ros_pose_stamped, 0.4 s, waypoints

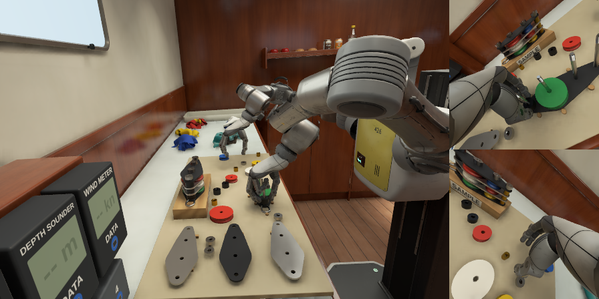R 581 -203 910, 0 0 -100, 100 1 0, 52, tips 13 16 134, 26 84 136, 7 85 136, -11 43 71. L 502 102 866, 0 0 -100, -100 -1 0, 22, tips 15 -28 134, 27 -67 136, 7 -66 135, -11 -46 60. Base. Camera 593 818 1269, 3 -95 -32, -100 -1 -6
right_pose: {position: {x: 0.5813, y: -0.2026, z: 0.9098}, orientation: {x: -0.704, y: -0.710, z: -0.001, w: 0.002}}
right_gripper: {position: 0.0524}
right_thumb: {thumb_x: 0.0129, thumb_y: 0.0159, thumb_z: 0.1341}
right_index: {index_x: 0.0256, index_y: 0.0844, index_z: 0.1355}
right_middle: {middle_x: 0.0067, middle_y: 0.0847, middle_z: 0.1356}
right_ring: {ring_x: -0.0106, ring_y: 0.0435, ring_z: 0.0713}
left_pose: {position: {x: 0.5024, y: 0.1025, z: 0.8660}, orientation: {x: 0.709, y: -0.705, z: -0.001, w: 0.000}}
left_gripper: {position: 0.0221}
left_thumb: {thumb_x: 0.0148, thumb_y: -0.0279, thumb_z: 0.1342}
left_index: {index_x: 0.0267, index_y: -0.0668, index_z: 0.1364}
left_middle: {middle_x: 0.0070, middle_y: -0.0656, middle_z: 0.1353}
left_ring: {ring_x: -0.0107, ring_y: -0.0464, ring_z: 0.0601}
base: {forward: 0.0000, left: 0.0000, turn_left: 0.000}

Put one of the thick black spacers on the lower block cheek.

right_pose: {position: {x: 0.5808, y: -0.1834, z: 0.8996}, orientation: {x: -0.704, y: -0.710, z: -0.001, w: 0.001}}
right_gripper: {position: 0.0363}
right_thumb: {thumb_x: 0.0139, thumb_y: 0.0250, thumb_z: 0.1341}
right_index: {index_x: 0.0256, index_y: 0.0757, index_z: 0.1356}
right_middle: {middle_x: 0.0067, middle_y: 0.0759, middle_z: 0.1356}
right_ring: {ring_x: -0.0106, ring_y: 0.0435, ring_z: 0.0714}
left_pose: {position: {x: 0.4944, y: 0.1787, z: 0.8796}, orientation: {x: 0.709, y: -0.705, z: 0.001, w: -0.004}}
left_gripper: {position: 0.0395}
left_thumb: {thumb_x: 0.0138, thumb_y: -0.0198, thumb_z: 0.1341}
left_index: {index_x: 0.0253, index_y: -0.0788, index_z: 0.1353}
left_middle: {middle_x: 0.0070, middle_y: -0.0778, middle_z: 0.1354}
left_ring: {ring_x: -0.0107, ring_y: -0.0454, ring_z: 0.0661}
base: {forward: -0.0001, left: -0.0001, turn_left: 0.000}
